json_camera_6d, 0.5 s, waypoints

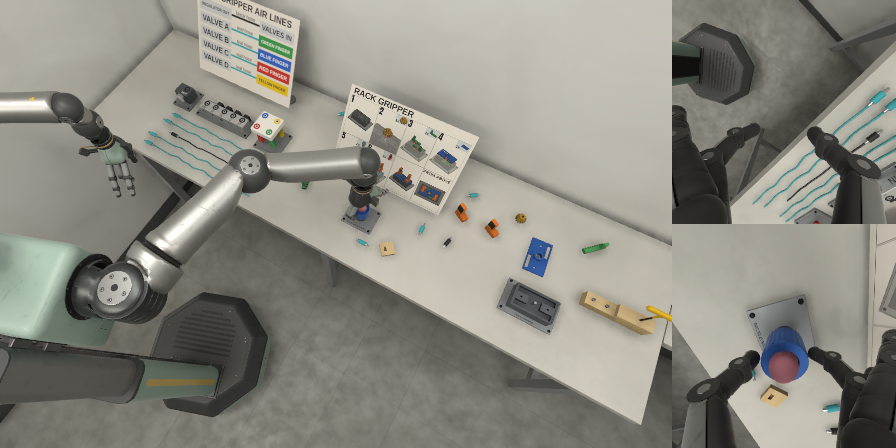R 83 -50 1217, 4 39 92, 66 -70 27, 56, tips 0 -38 145, 23 102 129, 0 36 147, -23 98 133. L -679 -185 1242, 3 40 92, -7 -91 40, 54, tips 0 36 145, 23 -102 129, 0 -35 146, -23 -102 129. Base. Camera 1178, -4 -38 -92
{"right": {"position": [0.083, -0.050, 1.217], "rotation": [-0.749, -0.600, 0.280, 0.661, -0.701, 0.268], "gripper": 0.056, "thumb": [0.000, -0.038, 0.145], "index": [0.023, 0.102, 0.129], "middle": [0.000, 0.036, 0.147], "ring": [-0.023, 0.098, 0.133]}, "left": {"position": [-0.679, -0.185, 1.242], "rotation": [-0.997, 0.079, -0.005, -0.075, -0.915, 0.398], "gripper": 0.054, "thumb": [0.000, 0.036, 0.145], "index": [0.023, -0.102, 0.129], "middle": [0.000, -0.035, 0.146], "ring": [-0.023, -0.102, 0.129]}, "base": [0.000, 0.000, 0.000]}

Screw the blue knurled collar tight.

{"right": {"position": [0.083, -0.050, 1.217], "rotation": [-0.721, -0.631, 0.288, 0.692, -0.677, 0.249], "gripper": 0.034, "thumb": [0.000, -0.031, 0.145], "index": [0.023, 0.102, 0.129], "middle": [0.000, 0.029, 0.147], "ring": [-0.023, 0.103, 0.129]}, "left": {"position": [-0.679, -0.185, 1.242], "rotation": [-0.997, 0.080, -0.005, -0.075, -0.915, 0.397], "gripper": 0.055, "thumb": [0.000, 0.038, 0.145], "index": [0.023, -0.102, 0.130], "middle": [0.000, -0.036, 0.146], "ring": [-0.023, -0.102, 0.130]}, "base": [0.000, 0.000, 0.000]}
